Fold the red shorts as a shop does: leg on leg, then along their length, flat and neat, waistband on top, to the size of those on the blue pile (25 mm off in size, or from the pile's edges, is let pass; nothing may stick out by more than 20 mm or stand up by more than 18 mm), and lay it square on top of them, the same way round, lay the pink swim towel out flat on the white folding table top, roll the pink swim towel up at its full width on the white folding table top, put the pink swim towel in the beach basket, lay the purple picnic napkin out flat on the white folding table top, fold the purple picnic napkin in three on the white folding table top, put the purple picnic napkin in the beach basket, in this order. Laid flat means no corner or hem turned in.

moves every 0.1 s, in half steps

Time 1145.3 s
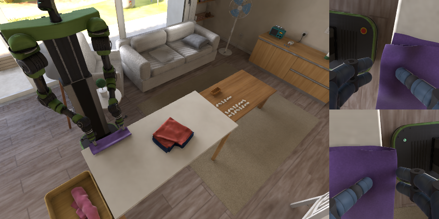C548 R368832448496600505437493578032t500475645i512524646m488524646e286748494 L419833488496600505566507425032t500525645i512476647m488476647e390748577

L491500505
hold
Lt500500501
hold
hold
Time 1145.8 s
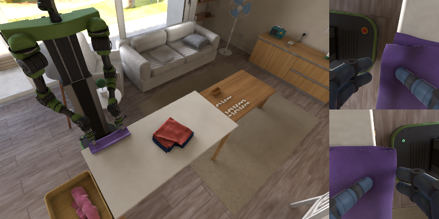C548 R367832449496600505437494578032t500475645i512524646m488524646e284747494 L418833488496600505566506425032t500525646i512476647m488476647e390748578

hold
L500502500
R497502502 L498504501
R495502504 L495504504
R494502505 L493504508t500501500
R495502507 L491504512
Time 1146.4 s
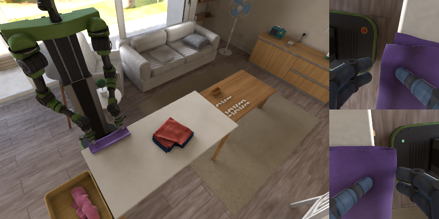C548 R366832449496600505437493578032t500475645i512524646m488524646e284747494 L417833489496600505566506425032t500525646i512476647m488476647e390748579

R495502507 L490504513
L493504511501500502500
hold
hold
hold
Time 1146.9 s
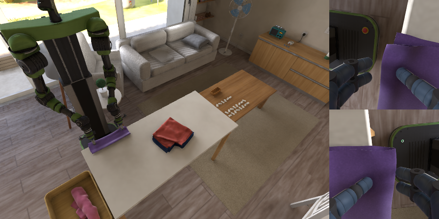C548 R366832450496600505437493578032t500475645i512524646m488524646e283747495 L416833490496600505566506425033t500526646i512476647m488476647e390747580

R500494503 L498496504
R497488505 L497490505t500499500
R498480507 L497482505
R497476505 L497478502
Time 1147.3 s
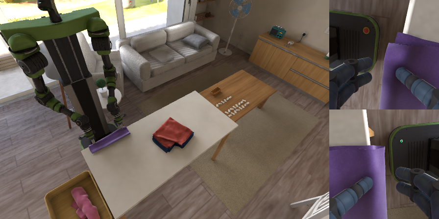C548 R365830450495600505438493578032t500475646i512524646m488524646e282747495 L416831491496600505566507425032t500525646i512476647m488476647e390747581

R498482504 L497484502
hold
hold
hold
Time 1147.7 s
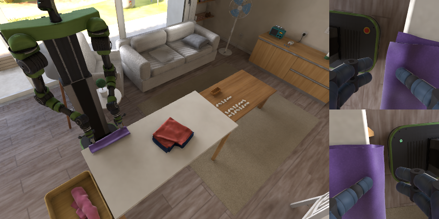C548 R365829451495600505438493578032t500475646i512524646m488524646e282746495 L416830491496600505566507425032t500525646i512476647m488476647e390747582

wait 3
R500500500
hold
hold
R497504505492500493500t500491500i500508500m500509500 L498502504492502493500t500509500i500492500m500492500
R493508508484500487500t500485500i500515500m500515500 L493504508484502487500t500515500i500485500m500485500
R487510513478500482500t500486500 L489506511478504482500
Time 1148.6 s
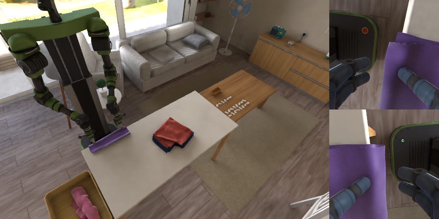C548 R365829451498600502438497578044t500469646i512530647m488530646e279746495 L416830491498600502565503424044t500532646i512470647m488470647e390746584

R487510513475500479500i500509500m500509500 L489506511474504480500i500491500
R487512516474500477500 L489506511474506480500
R490512513473500478500 L489508511474504480500
R493512511474498480500 L493510508474504480500
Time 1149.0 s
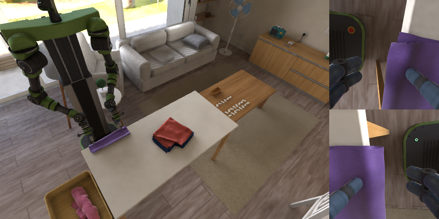C548 R363831453509599488438515577061t500460646i512539646m488539646e271743492 L414831493510599488563485424061t500540646i512461647m488461647e394743591

R497512505474498480500 L497512505473502478500
R500512503475500479500 L500512500473502478500
R500512500474500477500 L500512500473500478500
R502512499474500477500 L499512498474500480500
